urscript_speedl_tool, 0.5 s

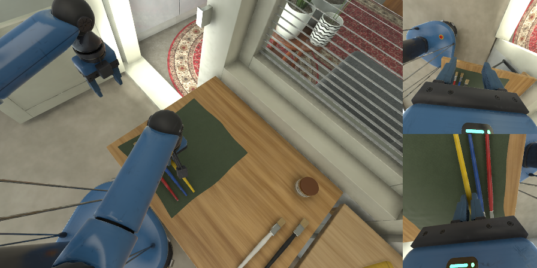R -41 626 210, 0 100 0, -78 0 -62, 12. L -236 518 402, 0 100 0, 70 0 72, 60. Base. Camera 679, 9 90 43, 100 -9 0

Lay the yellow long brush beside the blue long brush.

speedl(in_tool([-0.015, 0.000, 0.055, 0.00, 0.01, -0.06]), a=5) # right
rq_move(231) # right
speedl(in_tool([0.000, 0.000, 0.000, 0.00, 0.00, 0.00]), a=5) # left
rq_move(92) # left
set_base([0.000, 0.000, 0.000])
